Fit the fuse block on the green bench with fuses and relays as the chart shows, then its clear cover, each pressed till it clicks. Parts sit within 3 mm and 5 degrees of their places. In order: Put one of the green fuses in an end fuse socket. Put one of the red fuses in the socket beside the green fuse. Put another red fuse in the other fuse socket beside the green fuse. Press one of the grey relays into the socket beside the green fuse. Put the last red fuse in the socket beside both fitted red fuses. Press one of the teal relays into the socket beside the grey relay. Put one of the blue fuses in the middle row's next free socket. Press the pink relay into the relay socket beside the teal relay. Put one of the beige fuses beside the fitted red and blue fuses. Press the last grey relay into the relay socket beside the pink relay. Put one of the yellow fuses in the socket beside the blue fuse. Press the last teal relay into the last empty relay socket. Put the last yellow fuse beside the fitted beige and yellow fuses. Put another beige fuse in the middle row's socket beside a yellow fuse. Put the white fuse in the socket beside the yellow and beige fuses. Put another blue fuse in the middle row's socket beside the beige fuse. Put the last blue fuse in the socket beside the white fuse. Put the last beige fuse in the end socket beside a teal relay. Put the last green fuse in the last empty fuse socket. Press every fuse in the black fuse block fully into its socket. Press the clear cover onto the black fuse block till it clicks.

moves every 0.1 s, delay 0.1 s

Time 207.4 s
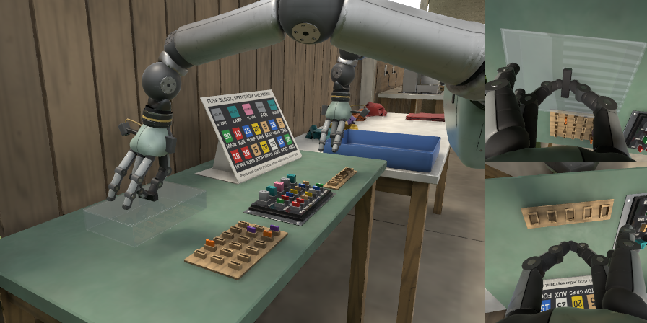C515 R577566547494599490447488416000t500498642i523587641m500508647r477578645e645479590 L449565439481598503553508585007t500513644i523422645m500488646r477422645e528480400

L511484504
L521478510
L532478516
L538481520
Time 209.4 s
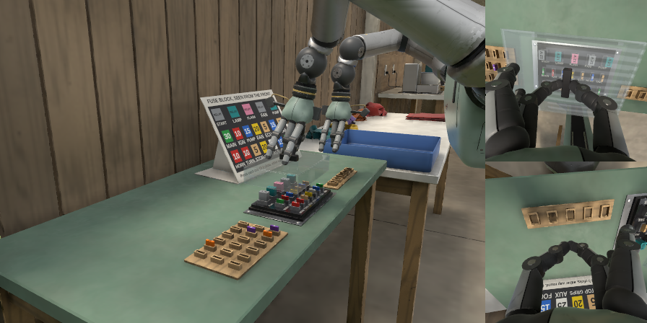C515 R577566548494599489447488416000t500498642i523587641m500508647r477578645e644479590 L534560488480598502551509586007t500513644i523422645m500488646r477422645e540459419

L503526500e493515509
L500520498e494512505
L501512498
L501505498
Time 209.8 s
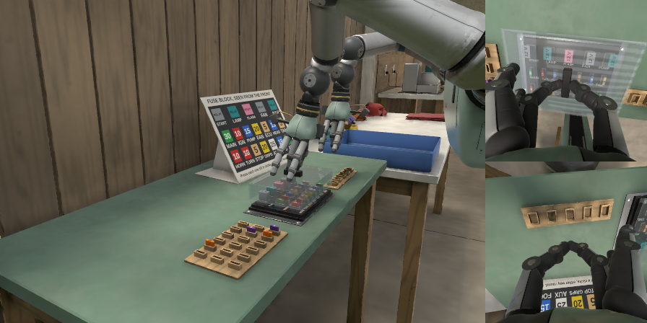C515 R577566547494599490447488416000t500498642i523587641m500508647r477578645e644479590 L535569488481598502551508586007t500513644i523422645m500488646r477422645e538464422

L501501499
hold
hold
hold
hold
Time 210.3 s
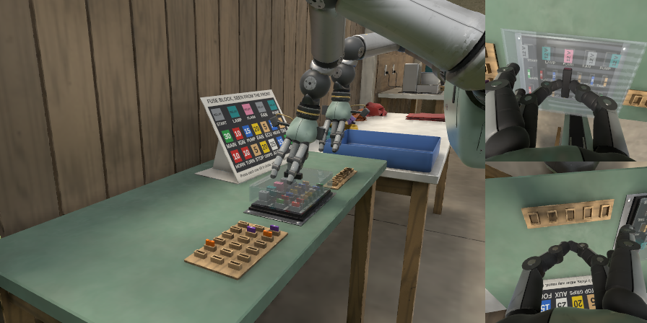C515 R577566548494599489447488416000t500498642i523587641m500508647r477578645e644479590 L535570488481598502551508586007t500513644i523422645m500488646r477422645e538464422

L500498497
L500499496
L500500496
L501502497
L501503498
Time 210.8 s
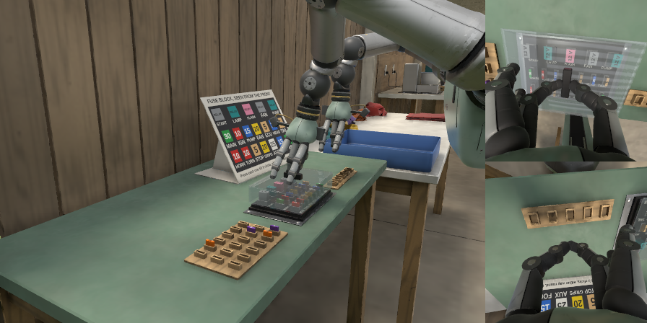C515 R577566548494599489447488416000t500498642i523587641m500508647r477578645e644479590 L534570487481598502551508586007t500513644i523422645m500488646r477422645e538464421

L501504499
L501505499
L501505499
L501505498
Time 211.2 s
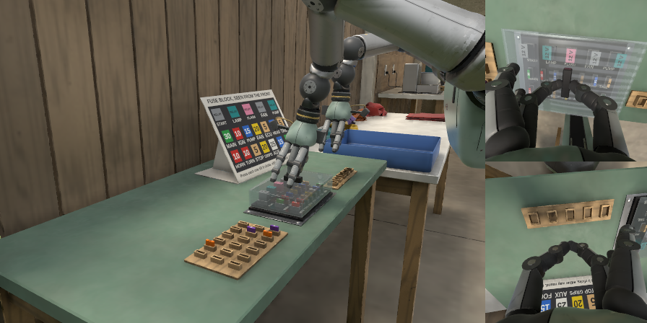C515 R577566548494599489447488416000t500498642i523587641m500508647r477578645e645479590 L535573487481598502551508586007t500513644i523422645m500488646r477422645e537466422

L501505498
hold
hold
L500503497
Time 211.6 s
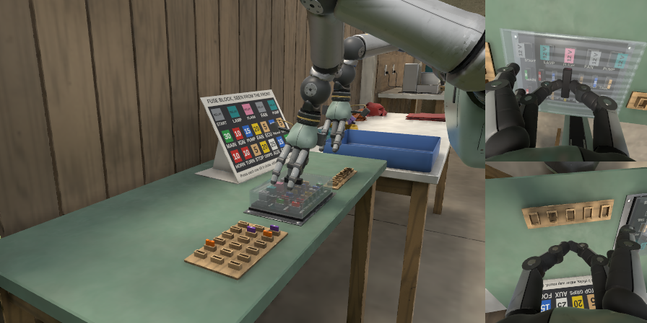C515 R577566548494599489447488416000t500498642i523587641m500508647r477578645e644479590 L535573488480598502551508586007t500513644i523422645m500488646r477422645e537466422

hold
Lt500484493m500527486
L500502497t500494498m500510496
L500499497t500501500m500500501
L500498497m500499500
L500496498
L500489498t500500499m500499499
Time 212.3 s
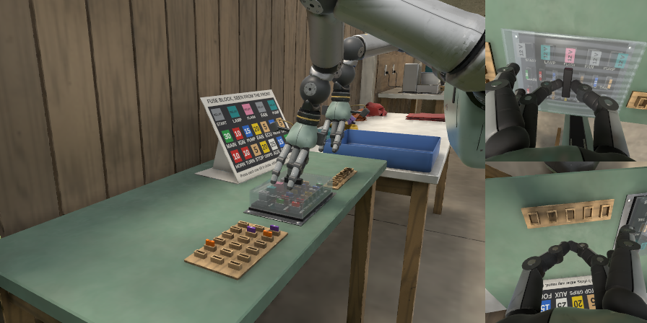C515 R577566548494599489447488416000t500498642i523587641m500508647r477578645e644479590 L535573487481598502551508586012t500517645i523422645m500487647r477422645e537466422

L500480497t500501499i500498499m500497499r500498499
L499472492500499499500t500506499i500491496m500492500r500491495
L498468485499500498500t500510501i500484491m500489501r500484491
L496470473497500497500t500509501r500483490
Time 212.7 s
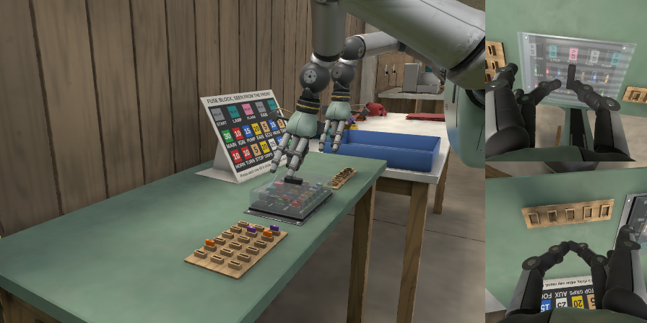C515 R577566548494599489447488416000t500498642i523587641m500508647r477578645e644479590 L534562484482598501551508586021t500520644i523415641m500481646r477415642e539460416

L494477463495500496500i500487491r500485490
L492483458495500495500i500491493m500497500r500490492e503489468
L491487458495500494500t500502500i500493495r500493494
L492490463495500495500i500495497
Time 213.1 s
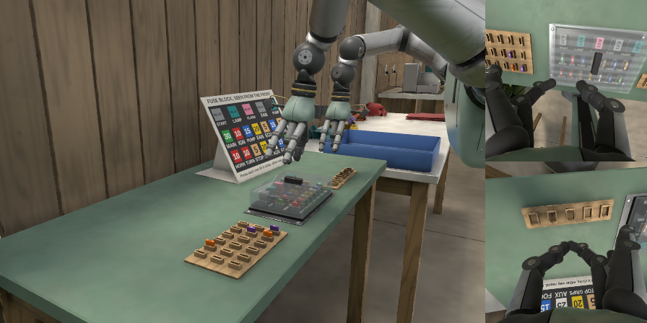C515 R577566547494599489447488416000t500498642i523587641m500508647r477578645e644479590 L530554467489599495552510585032t500526645i523402632m500476647r477400631e540455401

L494494470496500496500i500497498r500497498
L496496478497500498500i500498498
L497497485498500499500e504494495
L499498492498500499500e505493500
